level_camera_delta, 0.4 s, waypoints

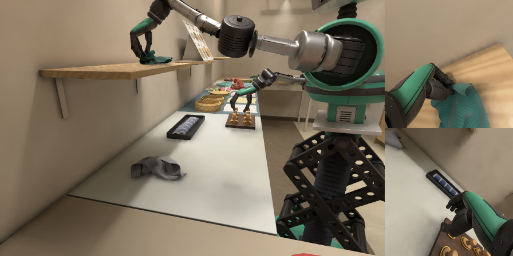R 252 278 1106, -18 98 2, -98 -18 10, 40, tips 15 19 124, 21 74 125, 4 74 125, -12 75 122, -27 77 109. L -196 4 888, 0 100 0, 100 0 3, 0, tips 15 -36 126, 25 -48 125, 4 -52 127, -13 -47 122, -28 -49 110. Base. Camera 406, 0 33 94, 100 0 0

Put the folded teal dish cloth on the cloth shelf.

R500500500500500500501t500499501i500500500m500500500r500500500l499500501 L497503502500500500500t503471489i495512495m501510495r500499500 B500500500
